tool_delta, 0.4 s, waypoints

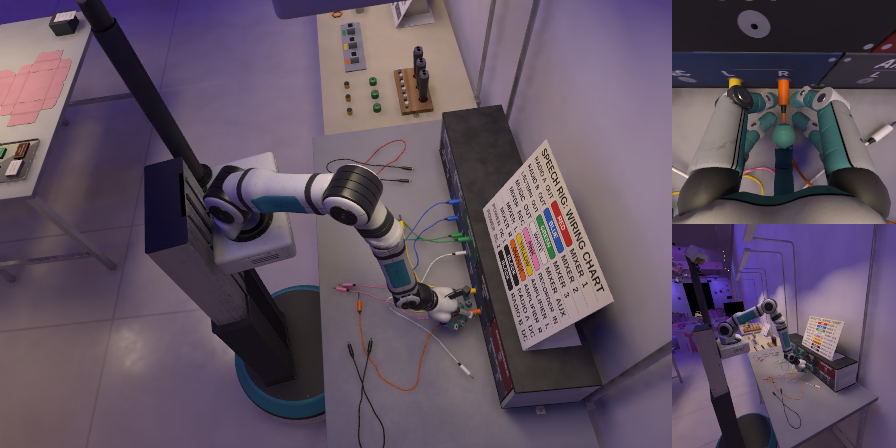R 205 1324 506, 67 74 4, -56 54 -63, 27, tips 0 -25 147, 24 -8 147, 11 15 147, 12 -17 93, -17 -5 147. Base. Camera 2225, -11 84 53, 99 13 0

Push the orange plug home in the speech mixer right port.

R497503509500500500499t500500500i500500500m498497500r500500500l503501500
